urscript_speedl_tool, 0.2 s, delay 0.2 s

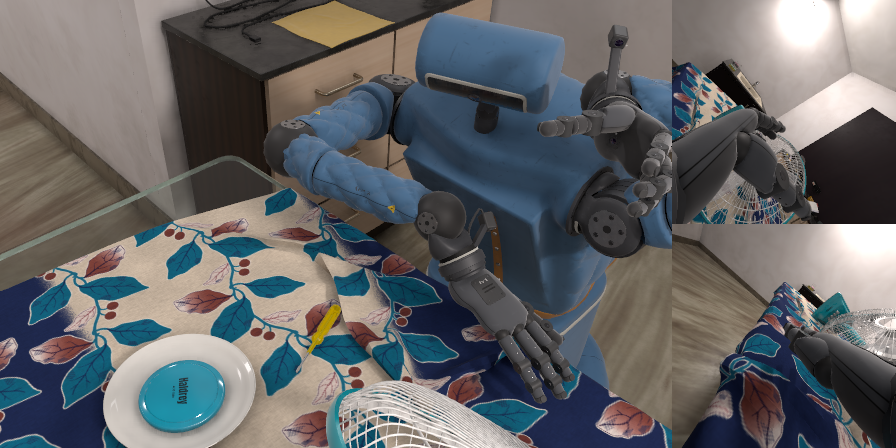R 235 728 610, 11 98 -15, 56 -19 -81, 28, tips 58 103 74, 33 142 97, 6 153 101, -22 144 97. L 267 363 573, -79 -14 -60, -60 0 80, 96, tips 17 13 122, 29 -106 124, 6 -107 125, -18 -107 121. Camera 1501, 0 62 78, 100 0 0

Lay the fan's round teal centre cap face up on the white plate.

speedl(in_tool([-0.009, 0.065, 0.081, -0.03, 0.02, 0.02]), a=5) # right
rq_move(181) # right
set_thumb([0.000, 0.000, 0.000]) # right
set_index([0.000, 0.000, 0.000]) # right
set_middle([0.000, 0.000, 0.000]) # right
set_ring([0.000, 0.000, 0.000]) # right
speedl(in_tool([-0.001, 0.000, 0.002, 0.00, 0.00, 0.00]), a=5) # left
rq_move(0) # left
set_thumb([0.000, 0.000, 0.000]) # left
set_index([0.000, 0.000, 0.000]) # left
set_middle([0.000, 0.000, 0.000]) # left
set_ring([0.000, 0.000, 0.000]) # left
